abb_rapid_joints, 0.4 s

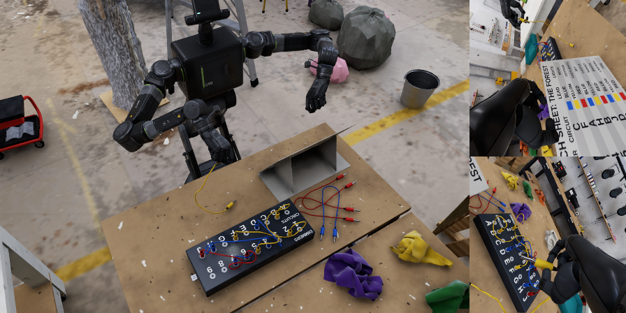R joints 73 48 -52 118 51 -86 24, 503 -197 353, 28 -21 -94, 87 47 16, 1, tips 19 36 106, 19 61 107, 6 45 63, -10 42 56, -22 42 51. L joints 65 77 -46 115 100 -66 -48, 433 301 335, 42 10 -90, -25 97 -1, 16, tips 17 -25 106, 17 -69 108, 7 -44 74, -10 -40 66, -21 -39 59. Torso joints 381. Base. Camera 1250 -504 1365, -57 28 -77, 47 88 -3
T_ROB_R: MoveAbsJ [73.0,48.2,-52.4,117.6,51.4,-86.1,24.1], vmax, fine, tool0;
T_ROB_R: g_MoveTo 1.4;
T_ROB_R: Set_thumb [18.9,36.2,105.9];
T_ROB_R: Set_index [19.3,60.7,106.8];
T_ROB_R: Set_middle [6.5,44.6,63.1];
T_ROB_R: Set_ring [-9.8,42.1,55.8];
T_ROB_R: Set_little [-22.0,42.2,50.8];
T_ROB_L: MoveAbsJ [64.5,76.6,-46.3,115.0,99.8,-65.8,-47.7], vmax, fine, tool0;
T_ROB_L: g_MoveTo 16.3;
T_ROB_L: Set_thumb [16.9,-25.1,106.1];
T_ROB_L: Set_index [17.0,-69.1,107.7];
T_ROB_L: Set_middle [6.6,-43.7,73.8];
T_ROB_L: Set_ring [-9.8,-40.3,66.3];
T_ROB_L: Set_little [-20.9,-39.3,59.3];
Set_torso [381.1];
Set_base [0.0,0.0,0.0];

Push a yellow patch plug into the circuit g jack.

T_ROB_R: MoveAbsJ [71.7,42.0,-64.3,99.4,34.7,-82.3,20.5], vmax, fine, tool0;
T_ROB_R: g_MoveTo 0.0;
T_ROB_R: Set_thumb [20.1,50.9,96.8];
T_ROB_R: Set_index [20.8,46.8,99.1];
T_ROB_R: Set_middle [6.5,44.7,63.1];
T_ROB_R: Set_ring [-9.9,42.3,55.6];
T_ROB_R: Set_little [-21.5,41.8,51.1];
T_ROB_L: MoveAbsJ [64.6,76.6,-46.3,115.0,99.9,-65.9,-47.7], vmax, fine, tool0;
T_ROB_L: g_MoveTo 16.4;
T_ROB_L: Set_thumb [17.0,-24.2,106.8];
T_ROB_L: Set_index [16.9,-69.0,107.7];
T_ROB_L: Set_ring [-9.9,-40.5,65.5];
T_ROB_L: Set_little [-20.7,-39.3,59.4];
Set_base [0.1,-0.1,0.0];
